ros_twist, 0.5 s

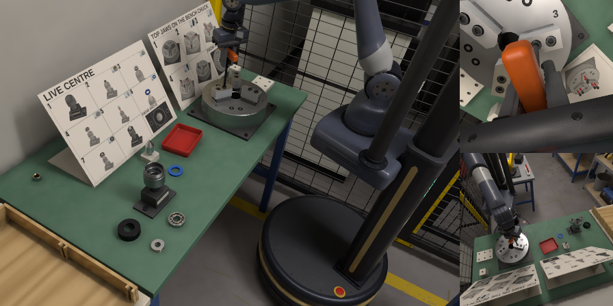R 496 267 224, 1 0 -100, 21 98 0, 20. Base. Camera -291 1123 863, 47 -57 -67, -70 -71 11

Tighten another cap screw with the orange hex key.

twist: {linear: {x: 0.000, y: 0.000, z: -0.016}, angular: {x: 0.00, y: 0.02, z: -0.55}}
gripper: {position: 0.000}
cmd_vel: {linear: {x: 0.000, y: 0.000}, angular: {z: 0.000}}
